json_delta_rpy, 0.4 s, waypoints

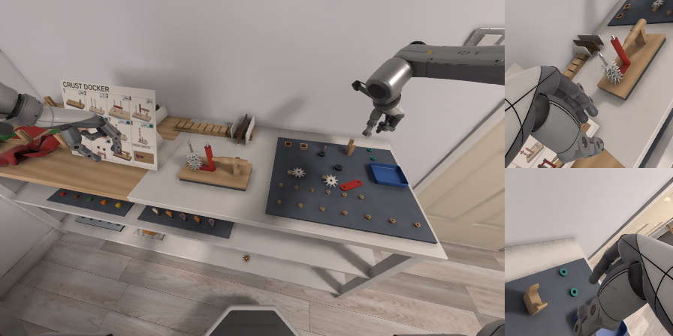R 686 -441 145, 0 1 -100, 39 -92 -1, 19, tips 16 25 122, 17 75 123, 7 47 80, -11 44 71. L 511 406 204, 0 0 -100, -78 62 0, 30, tips 15 -28 135, 26 -74 136, 7 -74 135, -11 -44 71. Base. Head 0 46. Camera 135 1 530, 70 0 -72, 0 -100 0

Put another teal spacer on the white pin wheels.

{"right": {"position": {"x": 4.9, "y": -62.6, "z": -57.0}, "rotation": {"roll": -0.8, "pitch": 0.1, "yaw": -4.7}, "grip": 0.17, "thumb": {"thumb_x": 0.0, "thumb_y": 1.9, "thumb_z": -0.4}, "index": {"index_x": -0.1, "index_y": -1.6, "index_z": -0.3}, "middle": {"middle_x": -0.5, "middle_y": 0.0, "middle_z": -0.1}, "ring": {"ring_x": 0.0, "ring_y": -0.8, "ring_z": 0.0}}, "left": {"position": {"x": 0.1, "y": 0.0, "z": -0.1}, "thumb": {"thumb_x": 0.2, "thumb_y": 0.0, "thumb_z": 0.0}, "ring": {"ring_x": 0.0, "ring_y": -0.1, "ring_z": 0.0}}, "base": {"forward": 0.1, "left": 0.2, "turn_left": 0.0}, "head": {"pan": 0.1, "tilt": 0.0}}
